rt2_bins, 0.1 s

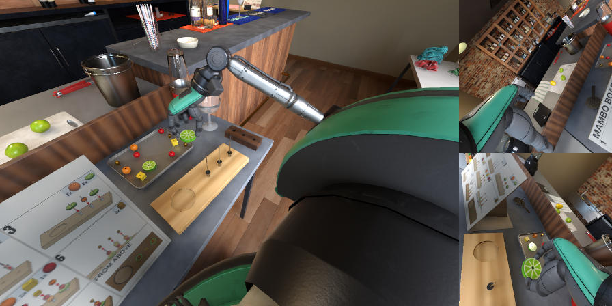R 435 -226 178, -6 3 -100, 57 82 -1, 26, tips 15 19 124, 15 75 125, 6 45 63, -10 43 56, -22 42 51. L 320 422 454, 35 10 -93, -91 28 -31, 96, tips 15 12 123, 21 -106 124, 4 -106 125, -13 -107 122, -28 -104 102. Base. Head -43 46. Camera 79 -55 508, 48 -47 -74, -68 -73 3

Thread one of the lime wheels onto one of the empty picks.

0 114 125 131 128 128 132 228 128 128 128 128 128 128 128 128 128 128 128 128 128 128 128 128 128 128 128 128 128 0 128 128 128 128 128 128 128 128 128 128 128 128 128 128 128 128 128 128 128 128
